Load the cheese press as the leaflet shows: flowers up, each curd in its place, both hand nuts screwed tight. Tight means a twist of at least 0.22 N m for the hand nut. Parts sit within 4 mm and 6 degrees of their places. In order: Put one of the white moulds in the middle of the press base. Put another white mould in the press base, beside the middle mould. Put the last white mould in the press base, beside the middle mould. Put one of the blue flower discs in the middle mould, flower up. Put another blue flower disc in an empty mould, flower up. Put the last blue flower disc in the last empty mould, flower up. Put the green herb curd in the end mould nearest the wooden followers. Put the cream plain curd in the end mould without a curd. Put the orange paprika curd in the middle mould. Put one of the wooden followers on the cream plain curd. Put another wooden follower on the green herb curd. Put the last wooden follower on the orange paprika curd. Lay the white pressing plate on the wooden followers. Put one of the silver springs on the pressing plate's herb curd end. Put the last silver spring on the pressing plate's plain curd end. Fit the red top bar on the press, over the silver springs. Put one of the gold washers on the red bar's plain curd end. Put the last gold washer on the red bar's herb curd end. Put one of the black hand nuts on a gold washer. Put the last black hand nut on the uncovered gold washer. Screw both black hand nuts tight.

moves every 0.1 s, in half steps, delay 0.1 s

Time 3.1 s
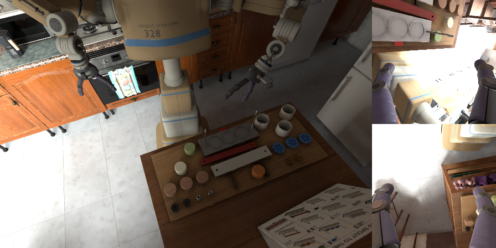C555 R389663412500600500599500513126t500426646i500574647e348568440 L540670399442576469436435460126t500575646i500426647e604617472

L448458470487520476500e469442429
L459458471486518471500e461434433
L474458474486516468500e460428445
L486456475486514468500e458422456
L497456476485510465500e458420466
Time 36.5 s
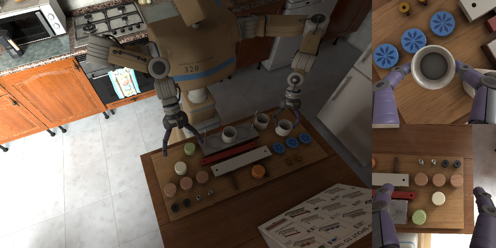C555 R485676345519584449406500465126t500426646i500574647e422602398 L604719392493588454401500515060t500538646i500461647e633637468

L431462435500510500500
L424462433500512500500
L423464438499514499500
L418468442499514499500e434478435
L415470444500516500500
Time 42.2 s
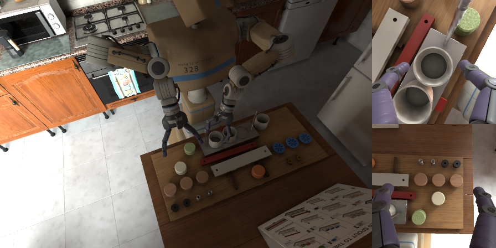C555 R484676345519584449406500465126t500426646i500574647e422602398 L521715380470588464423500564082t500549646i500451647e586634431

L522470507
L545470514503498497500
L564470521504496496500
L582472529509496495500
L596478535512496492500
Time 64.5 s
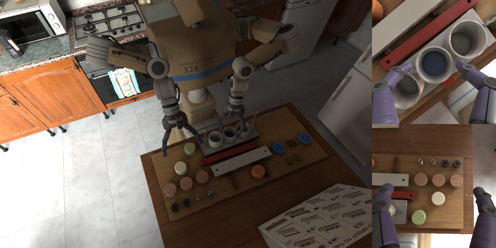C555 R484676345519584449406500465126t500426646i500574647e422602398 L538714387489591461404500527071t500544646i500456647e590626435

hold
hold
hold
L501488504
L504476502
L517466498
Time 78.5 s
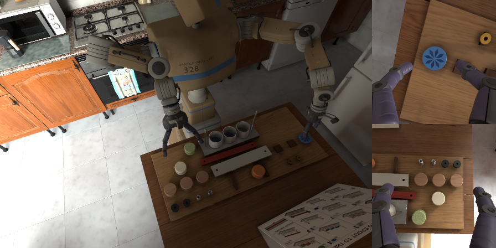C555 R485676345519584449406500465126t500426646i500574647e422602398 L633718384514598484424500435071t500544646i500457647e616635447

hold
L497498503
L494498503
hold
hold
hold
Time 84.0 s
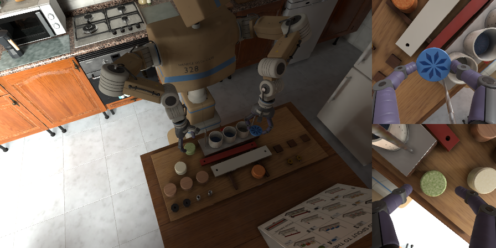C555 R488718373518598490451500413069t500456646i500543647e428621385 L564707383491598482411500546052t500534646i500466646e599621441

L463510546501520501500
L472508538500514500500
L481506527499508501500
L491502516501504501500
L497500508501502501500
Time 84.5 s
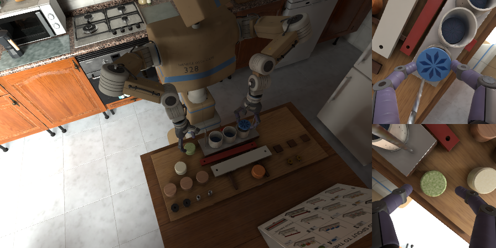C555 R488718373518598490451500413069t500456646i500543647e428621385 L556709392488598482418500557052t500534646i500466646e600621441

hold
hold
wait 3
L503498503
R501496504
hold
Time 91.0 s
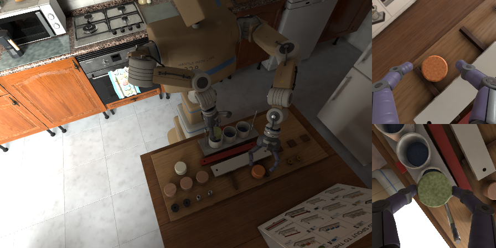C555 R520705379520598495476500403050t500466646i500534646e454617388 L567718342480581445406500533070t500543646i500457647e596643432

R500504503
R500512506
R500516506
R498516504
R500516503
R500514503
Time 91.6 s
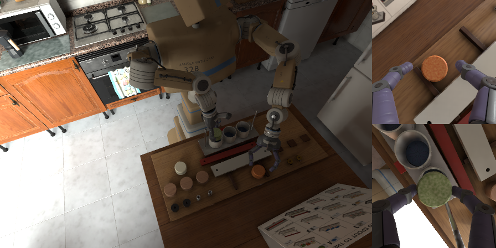C555 R520709380520598495476500403050t500466646i500534646e455620387 L567718342480581445406500533070t500543646i500457647e596643432

R499512501
R499512501
R500512503
R498508504
R497504503
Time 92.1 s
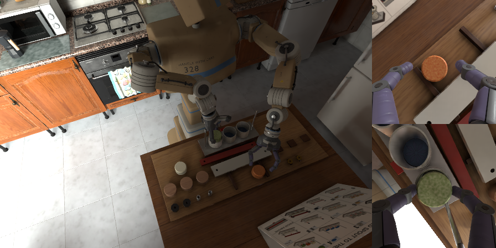C555 R520713380520598495476500403050t500466646i500534646e455622386 L567718342480581445406500533070t500543646i500457647e596643432

Rt500510498i500484497
Rt500503499i500495499
Rt500499500i500501500
Rt500497500i500503500
Rt500495500i500505500
Rt500491500i500509500
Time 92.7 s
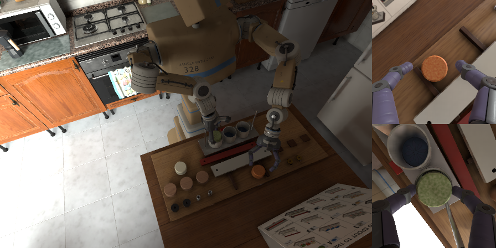C555 R520714380520598495476500403055t500464646i500536647e455622386 L567718342480581445406500533070t500543646i500457647e596643432

Rt500493500i500507500
Rt500496500i500504500
hold
hold
R500488503
R497476503
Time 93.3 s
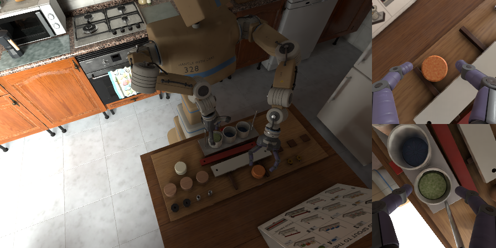C555 R520713380520598495476500403070t500456646i500543647e455622386 L567718342480581445406500533070t500543646i500457647e596643432

R484460501499504496500
R468448497499510493500
R441444485496518490500
R419450476496524487500
R409466464494528484500
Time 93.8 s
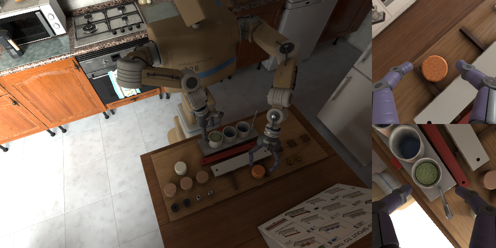C555 R511702377526596491467500406070t500456646i500543647e444617387 L567718342480581445406500533070t500543646i500457647e596643432

R406486452492530483500
R408506445491532484500e393528507
R418524442490530485500e410538508
R430538439490528485500e425548506
R438546440491526487500
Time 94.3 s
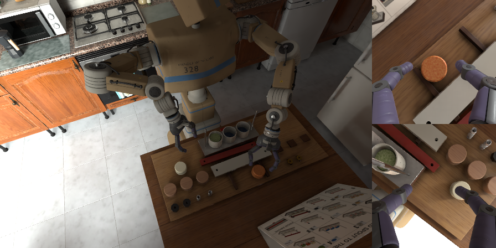C555 R488702362536590475443500418070t500456646i500543647e414621388 L567718342481581445406500533070t500543646i500457647e596644432

R452548446492522491500
R464548454492518494500
R476540467493512495500
R486532478495508497500
R492522488496504498500
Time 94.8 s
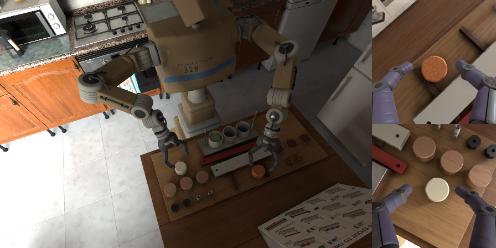C555 R477715349537586464430501429070t500456646i500543647e403633389 L567718341481581445406500533070t500543646i500457647e596644432

R499514496
R500506500
hold
hold
hold
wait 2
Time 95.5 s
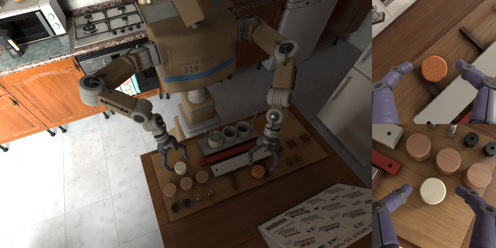C555 R477718348537585463429500429070t500456646i500543647e402636388 L567718341481581445406500533070t500543646i500457647e596644432

R504494504
hold
hold
hold
R503506503
R501518504500502500500
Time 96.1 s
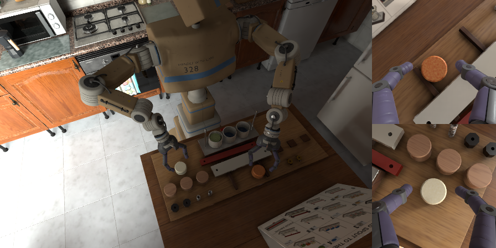C555 R477719348537585463429500429070t500456646i500543647e402636388 L567718342481581445406500533070t500543646i500457647e596644432

R501532504
R500540503
R500536503
R500528503
R501518504
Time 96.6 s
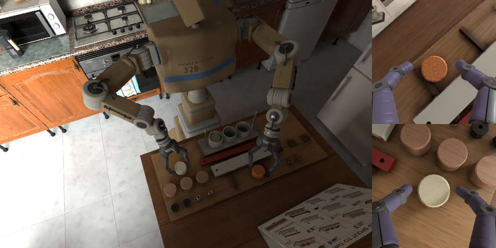C555 R477728348537585462429500430070t500456646i500543647e403641387 L567718341481581445406500533070t500543646i500457647e595644432

R503510503
hold
hold
hold
Rt500512500i500488500
hold
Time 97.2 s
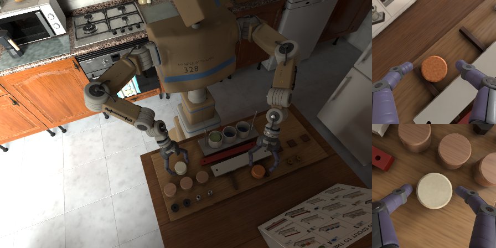C555 R477730348537585462429500430069t500457646i500543647e404643386 L567718341481581445406500533070t500543646i500457647e596643432

Rt500512500i500488500
Rt500501500i500497500
Rt500505499i500490498
Rt500511498i500482496
Rt500513497i500480495
Rt500515497i500479495
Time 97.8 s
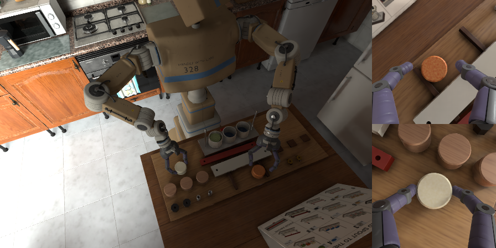C555 R477730348537585462429500430051t500466646i500534647e404643386 L567718341481581445406500533070t500543646i500457647e596644432

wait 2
R501488504i500479495 L505488506
R503478503 L511480509
R511464501 L525474516
R526454499500498500500 L540474521
R547446498500494500500e540464488 L546478521
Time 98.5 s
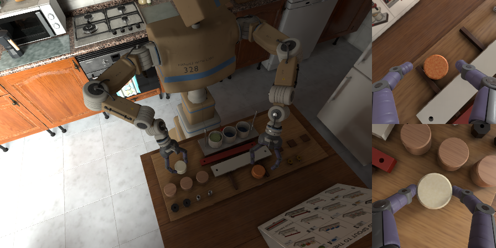C555 R478726348537585462429500430051t500466646i500534646e404641386 L570715343481581444406500533070t500543646i500457647e598641434

R568438498500492500500 L543484521
R583436503499490501500 L530490513
R593436511499488501500 L521494508
R592444519500486500500
R595450528500482500500
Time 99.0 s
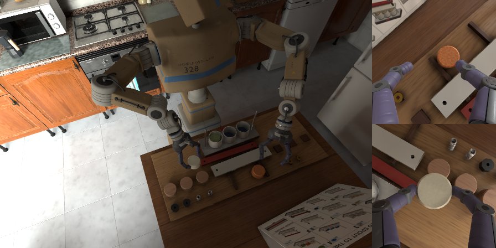C555 R496712348540585465434500425051t500466646i500534646e418631383 L579712346480581445406500533070t500543646i500457647e605639438

R596456538500478500500
R594462545499476499500e574478501
R592470555499474499500e572480505
R590476562500472500500
R585482569501470499500
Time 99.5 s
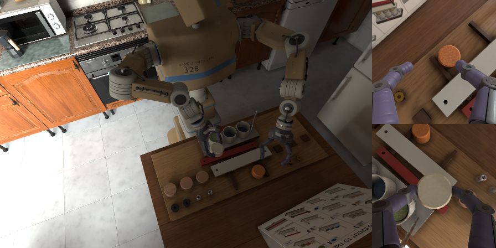C555 R524701360546585475453500412051t500466646i500534646e441623383 L579712346480581445406500533070t500543646i500457647e605639438

R579490574500468497500
R571498579499468499500
R565504582500470500500
R552508574500474500500
R540508563501480499500
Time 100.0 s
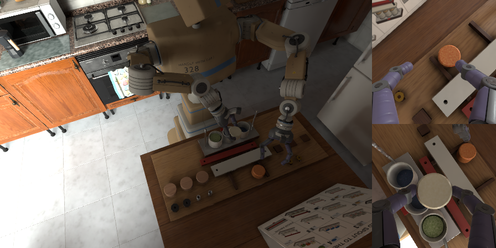C555 R544701380551585489479500402051t500466646i500534646e456624386 L579712346480581445406500533070t500543646i500457647e605638438

R530508551501484499500
R520510541499488499500
R511508528499494499500
R503504519
R501500510501498499500
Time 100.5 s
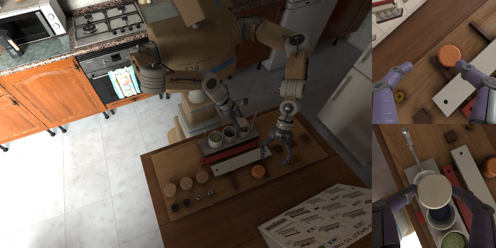C555 R551704390553585494490500401051t500466646i500534646e462625387 L579712346480581445406500533070t500543646i500457647e605639438

R498498504
R497498500500500500500
hold
hold
R504498504
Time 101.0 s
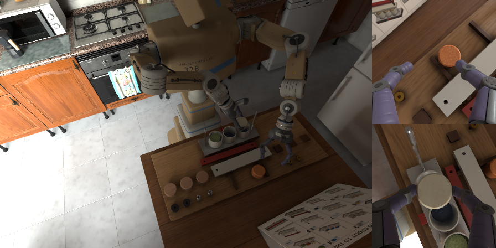C555 R551704391553585495490500400051t500466646i500534646e462626387 L579712346480581445406500533070t500543646i500457647e605639438

R509502508
R514510506
R514518506
R508518506
R501516504
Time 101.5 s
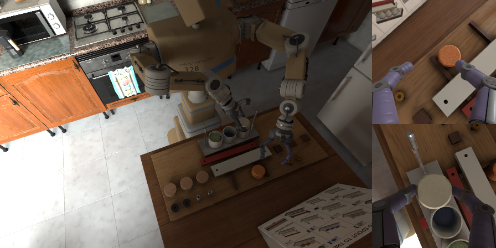C555 R554707392553585495491500400051t500466646i500534646e466628388 L579712346480581445406500533070t500543646i500457647e605639438

R497512500
R496512501
R497512503
R497512503
R499510501
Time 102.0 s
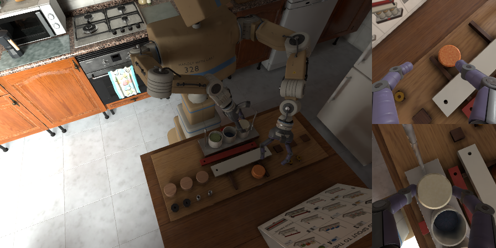C555 R554711392553585495490500400051t500466646i500534646e467631387 L579712346480581445406500533070t500543646i500457647e605639438

R499508501
R497504503
Rt500511498i500484497
Rt500504499i500495499
Rt500499500i500501500
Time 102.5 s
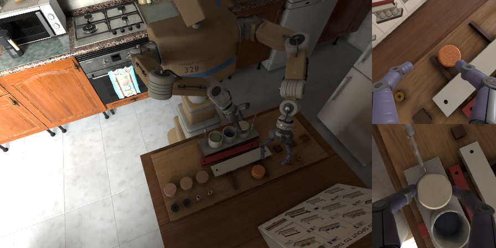C555 R554714392553585495490500400051t500466646i500534647e467632387 L579712346480581445406500533070t500543646i500457647e605639438

Rt500497500i500503500
Rt500495500i500504500
Rt500491500i500509500
Rt500493500i500507500
Rt500496500i500504500
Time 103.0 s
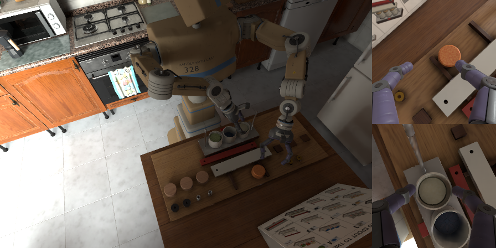C555 R554713392553585495490500400066t500458646i500541647e467632387 L579712346480581445406500533070t500543646i500457647e605639438

hold
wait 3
R496498501
R493500501
hold
hold
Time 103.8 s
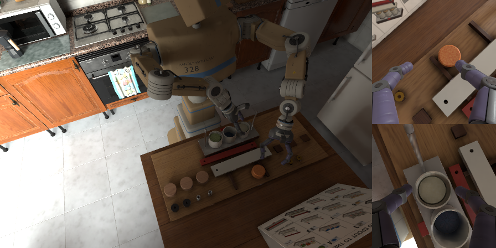C555 R554714392553585495490500400070t500456646i500543647e467632387 L579712346480581445406500533070t500543646i500457647e605639438

R499496501
hold
R499490501 L492496500
R497480500500502500500 L482496495
R491466492500506500500 L465502488
R483454481500512500500 L451510485
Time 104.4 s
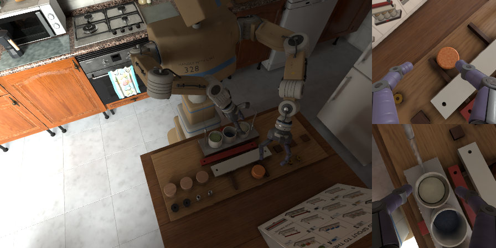C555 R554711392553585494489500401070t500456646i500543647e466631387 L577712345480581444406500533070t500543646i500457647e604639437

R468450461500520500500 L453516486
R454456442500528500500 L459520491
R446466433500532500500 L473520497
R440474433500536500500 L487516501
R440484439500538503500 L496506501
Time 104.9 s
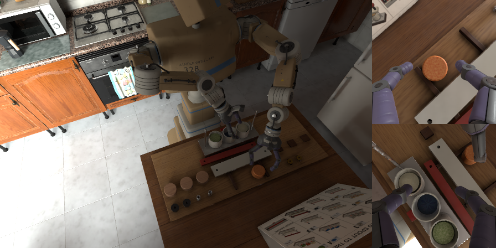C555 R543701378551585483467500406070t500456646i500543647e457624386 L567717342481581445406500533070t500543646i500457647e596643433

R442490444500538503500
R443496449500536500500e475492499
R445498453500536500500
R446500454499538501500
R446502457499538501500
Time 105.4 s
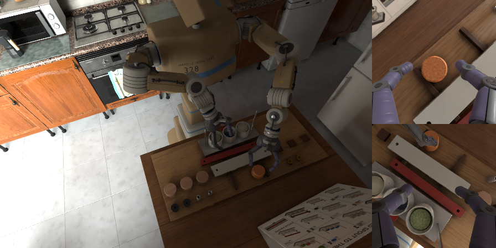C555 R528699362541585467437501422070t500456646i500543647e448621385 L567718341480581445406500533070t500543646i500457647e595644432

R447504459499536501500
R448504460499536501500
R447506462500538500500
R445508463500538500500
R445510463499538501500
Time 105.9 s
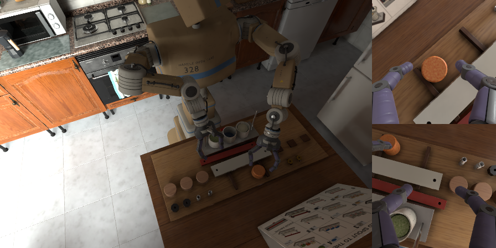C555 R513701351528585455415501448070t500456646i500543647e444622384 L567718341480581445406500533070t500543646i500457647e595643432

R447510464499536501500
R445512466499538501500
R444514464500538500500
R444514464500536500500
R438516464499538501500
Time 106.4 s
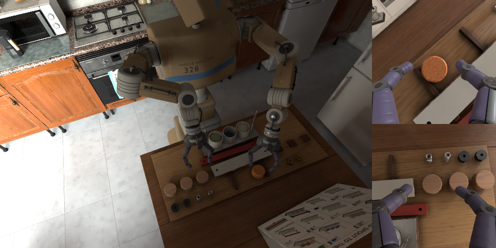C555 R498705340511585449402501480070t500456646i500543647e442624383 L567718341480581445406500533070t500543646i500457647e595643432

R437518465499538501500
R437518465499536501500
R433522464500536500500
R431524465500534500500
R435524467499530501500
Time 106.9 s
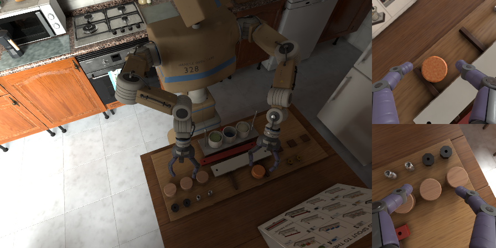C555 R479712329492585448401500516070t500456646i500543647e439630381 L567718341480581445406500533070t500543646i500457647e595643432

R439524471499526501500e495520494
R452520479499520501500e495514497
R461516486499514501500
R474512491500508500500 L500498506
R485508495499504499500
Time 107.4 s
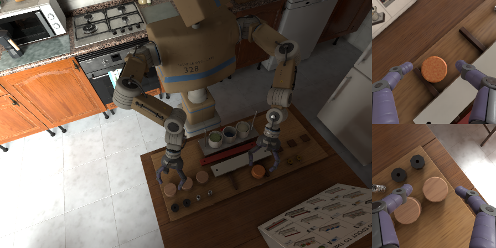C555 R467718323483585450405500532070t500456646i500543647e437633380 L567718341480581445406500533070t500543646i500457647e595643432

hold
R497498503
hold
R501496504
hold
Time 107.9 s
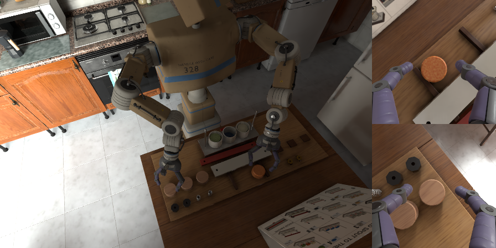C555 R465719322483585450406500533070t500456646i500543647e436634380 L567718341480581445406500533070t500543646i500457647e595643432

L501504504
L501514504
L501530504
L503540506
L501538504
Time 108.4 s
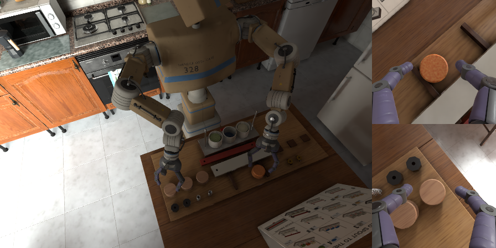C555 R465719322483585450406500533070t500456646i500543647e436634380 L567723341481581445406500533070t500543646i500457647e595646432

L501530504
L501522504
L501512504
hold
hold
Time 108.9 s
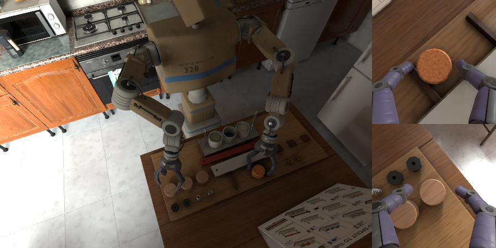C555 R466719322483585450406500533070t500456646i500543647e436634380 L567730342481581445406500533070t500543646i500457647e594651432

Lt500497500i500503500
L500498503t500488500i500512500
hold
Lt500489500i500512500
Lt500498499i500504499
L501496504t500493498i500512497
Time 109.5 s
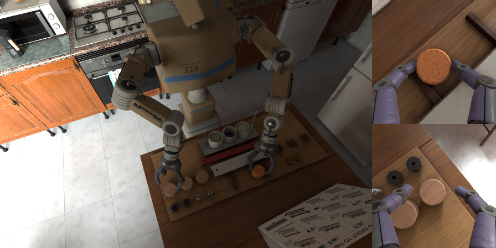C555 R465719322483585450406500533070t500456646i500543647e436634380 L567730342480581445406500533052t500534647i500465647e594651431

Lt500488497i500519495
Lt500487497i500519495
Lt500485496i500520495
hold
Lt500485497
hold
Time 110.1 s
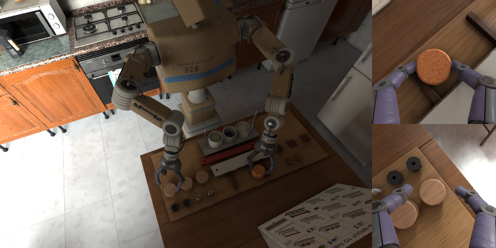C555 R466719322483585450406500533070t500456646i500543647e436634380 L567730341481581445406500533050t500533646i500467646e594651431

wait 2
L500486506
L500476506
L498464504
L495456507
L482448516
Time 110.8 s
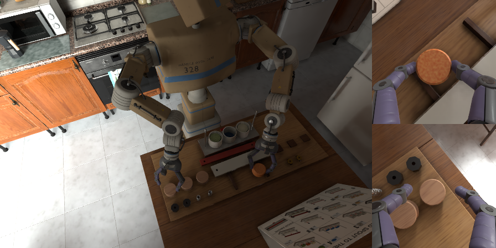C555 R466719322483585450406500533070t500456646i500543647e436634380 L567724342480581444406500533050t500533646i500467646e595647432

L469448531
L453450553
L444452572
L440456583
L441462587
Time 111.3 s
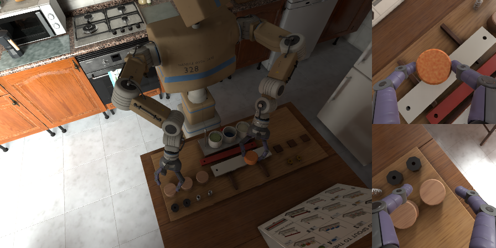C555 R466719322483585450406500533070t500456646i500543647e436634380 L554711356481580444406500533050t500533646i500467646e600635436

L444468588
L449472584
L453478577
L459484566
L467488553e483480499
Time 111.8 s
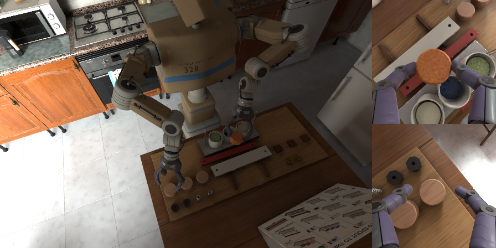C555 R466719322483585450406500533070t500456646i500543647e436634380 L542705374480580444406500533050t500533646i500467646e601629438

L478490541501500499500e483482499
L484496530e487490498
L489498521
hold
hold
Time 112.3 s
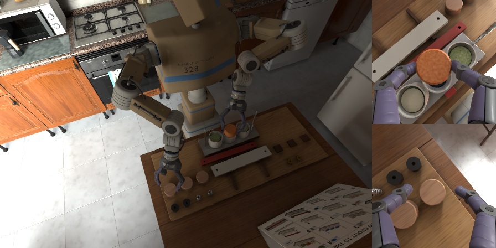C555 R465719322483585450406500533070t500456646i500543647e436634380 L537704382481581444406501533050t500533646i500467646e597625438

hold
R501506504 L502498511
R501518504 L503500519
R504532504 L504508523
R504540504 L503516524
R501538504 L502518517
